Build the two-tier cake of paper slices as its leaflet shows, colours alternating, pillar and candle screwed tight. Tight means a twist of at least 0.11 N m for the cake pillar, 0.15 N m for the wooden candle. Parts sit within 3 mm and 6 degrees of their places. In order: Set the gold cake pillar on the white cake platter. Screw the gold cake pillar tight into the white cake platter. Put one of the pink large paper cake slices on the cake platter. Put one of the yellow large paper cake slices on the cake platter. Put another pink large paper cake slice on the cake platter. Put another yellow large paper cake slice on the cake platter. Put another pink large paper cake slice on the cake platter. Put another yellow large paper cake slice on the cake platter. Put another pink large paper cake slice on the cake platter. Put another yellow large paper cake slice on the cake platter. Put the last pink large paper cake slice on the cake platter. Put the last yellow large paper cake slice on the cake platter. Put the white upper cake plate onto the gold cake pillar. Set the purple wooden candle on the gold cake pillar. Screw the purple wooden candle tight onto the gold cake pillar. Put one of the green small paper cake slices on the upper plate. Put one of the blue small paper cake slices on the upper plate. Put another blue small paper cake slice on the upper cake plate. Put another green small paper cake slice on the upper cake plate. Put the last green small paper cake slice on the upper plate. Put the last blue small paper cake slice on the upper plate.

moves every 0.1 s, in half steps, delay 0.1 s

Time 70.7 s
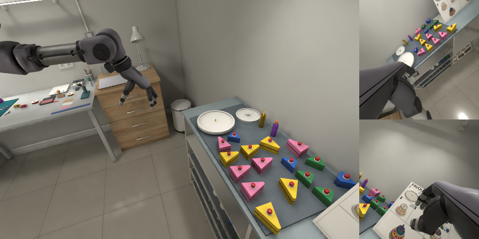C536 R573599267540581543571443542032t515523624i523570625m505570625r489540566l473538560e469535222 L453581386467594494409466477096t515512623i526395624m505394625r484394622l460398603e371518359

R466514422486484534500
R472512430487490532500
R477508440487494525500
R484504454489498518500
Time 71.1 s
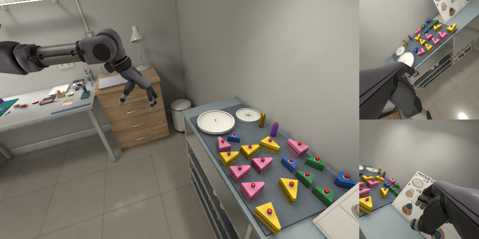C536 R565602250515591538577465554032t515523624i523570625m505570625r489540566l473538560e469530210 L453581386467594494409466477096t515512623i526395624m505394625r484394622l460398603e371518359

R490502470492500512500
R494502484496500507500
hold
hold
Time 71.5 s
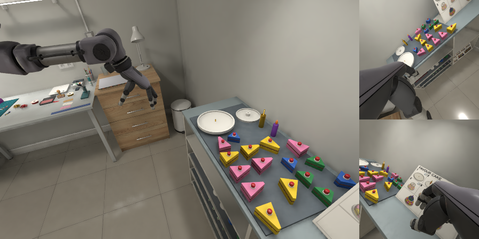C536 R562603244507594533579474556032t515523624i523570625m505570625r489540566l473538560e469528206 L453581386467594494409466477096t515512623i526395624m505394625r484394622l460398603e371518359

hold
B501501502
B504506507
B509513515
B515521524
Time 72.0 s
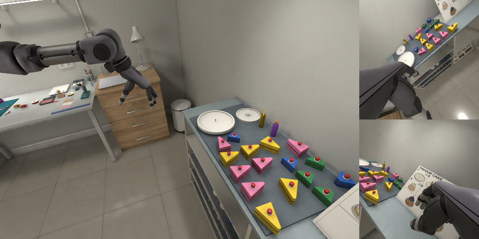C536 R564603247507594533578474557032t515523624i523570625m505570625r489540566l473538560e471528208 L453581388467594494409466475096t515512623i526395624m505394625r484394622l460398603e371518359

B520528533
B524535541
B528540547
B530545552
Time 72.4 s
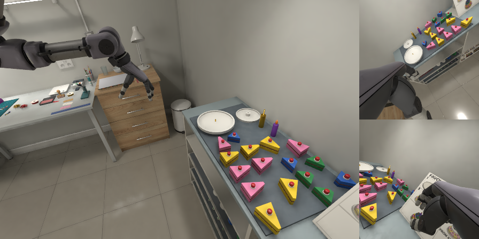C536 R573603277503594534571474565032t515523624i523570625m505570625r489540566l473538560e483528225 L448581405468594490412466466096t515512623i526395624m505394625r484394622l460398603e370518366

B533550557
B535554562
B537556565
B537556565
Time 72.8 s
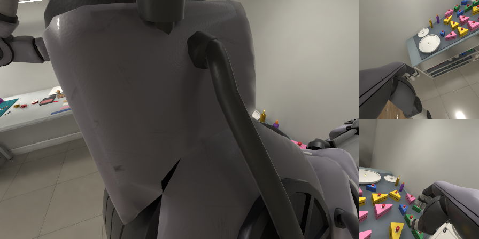C536 R582603329497594534558474577032t515523624i523570625m505570625r489540566l473538560e502528260 L435581432470594485420467450096t515512623i526395624m505394625r484394622l460398603e366518379

B537557566
B537557566
B536556564
B535553561
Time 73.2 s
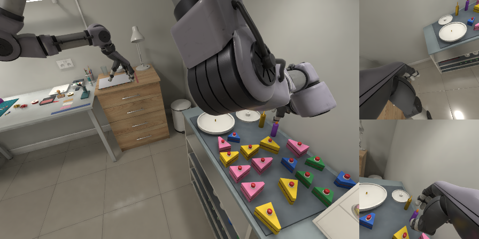C536 R580603387490594533542474587032t515523624i523570625m505570625r489540566l473538560e516528303 L416581458474594479431467435096t515512623i526395624m505394625r484394622l460398603e358518392

B533551559
B531546553
B527539546
B523534540
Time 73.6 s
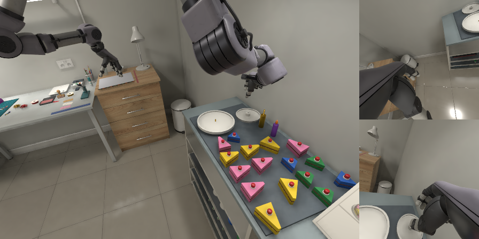C536 R570603434485594530526474593032t515523624i523570625m505570625r489540566l473538560e521528343 L396581477478594475443466425096t515512623i526395624m505394625r484394622l460398603e350518403

B519527532
B515520524
B510513516
B504506507
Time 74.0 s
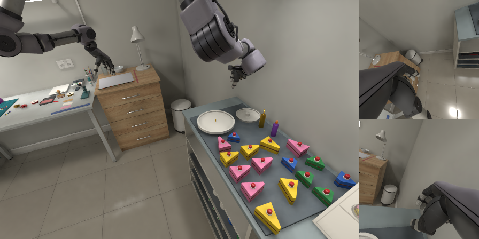C536 R561603459482594529517474595032t515523624i523570625m505570625r489540566l473538560e521528366 L384581486480594473451466420096t515512623i526395624m505394625r484394622l460398603e344518408

hold
hold
hold
hold
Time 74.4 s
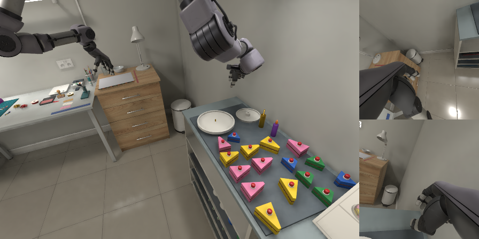C536 R560603460482594529517474595032t515523624i523570625m505570625r489540566l473538560e520528368 L383581486480594472451466420096t515512623i526395624m505394625r484394622l460398603e343518409

hold
R500502500 L500502500
R500512500e500514500 L500514500e500514500
R500530500e500530500 L500530500e500530500
R500544500e499542502 L500542500e500540500
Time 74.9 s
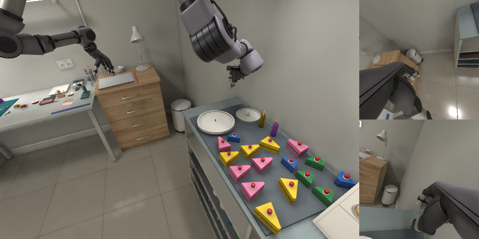C536 R560605461482594529517474595032t515523624i523570625m505570625r489540566l473538560e520529369 L383583486480594473451466420096t515512623i526395624m505394625r484394622l460398603e344519409

R500552500e498546506 L500552500e504544499
R500548500e499544504 L500550500e502544499
R500542500e499542502 L500542500e500540500
R500542500e500542500 L500540500e500540500
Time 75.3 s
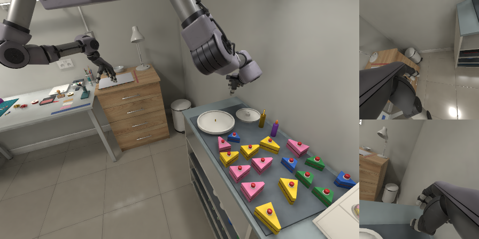C536 R560616461482594529517474595032t515523624i523570625m505570625r489540566l473538560e520538370 L383594486480594472451466420096t515512623i526395624m505394625r484394622l460398603e344528408

R500540500e500540500 L500538500e500540500
R500532500e502538494 L500532500e496540501
R500516500e503528490 L500518500e493528502
hold
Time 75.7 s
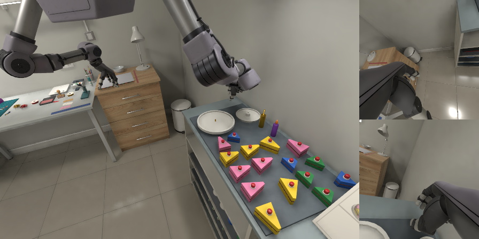C536 R560623461482594529517474595032t515523624i523570625m505570625r489540566l473538560e520547369 L383601486480594473451466420096t515512623i526395624m505394625r484394622l460398603e344537409

R500500500
hold
hold
R511500489496498499500 L500500500
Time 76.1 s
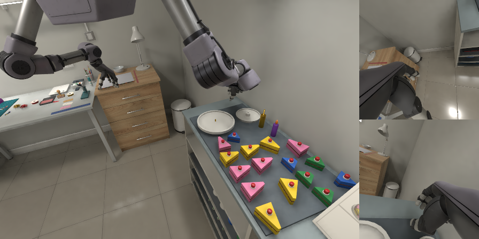C536 R560623461482594529517474595032t515523624i523570625m505570625r489540566l473538560e520548368 L383602486480594473451466420096t515512623i526395624m505394625r484394622l460398603e343538409

R524496473495494496500
R537492456491490493500
R548492441488488490500
R554490432484486489500
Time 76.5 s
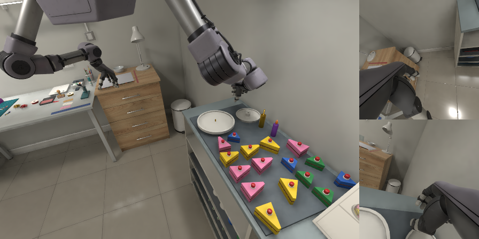C536 R566622453484596523511479597032t515523624i523570625m505570625r489540566l473538560e525545366 L383601486480594472451466420096t515512623i526395624m505394625r484394622l460398603e343538409

R558488427484486489500
R560490425485484487500
R562492428485484487500
R556492433487486488500
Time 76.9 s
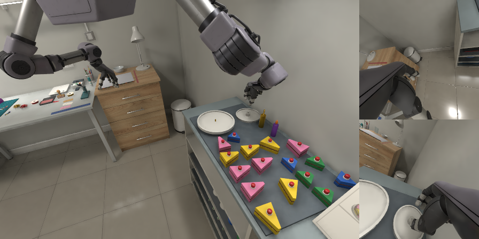C536 R580620437491599510498490599032t515523624i523570625m505570625r489540566l473538560e534536361 L383602486481594472451466420096t515512623i526395624m505394625r484394622l460398603e343538409

R550492439489488489500
R539496451490490491500
R529498462493492494500
R516504480495496495500
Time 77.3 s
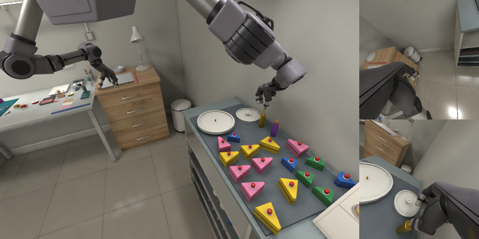C536 R590619424498600502489498599032t515523624i523570625m505570625r489540566l473538560e540529359 L383602486480594472451466420096t515512623i526395624m505394625r484394622l460398603e343538409

R507510491497498497500
R501510496
R502506499
hold
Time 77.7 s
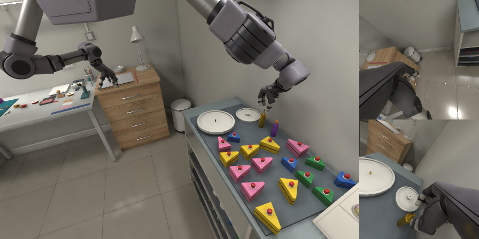C536 R592620422500600500487500599032t515523624i523570625m505570625r489540566l473538560e541529360 L383601486480594473451466420096t515512623i526395624m505394625r484394622l460398603e343538409

hold
hold
R500516500
R500534500
R499546502
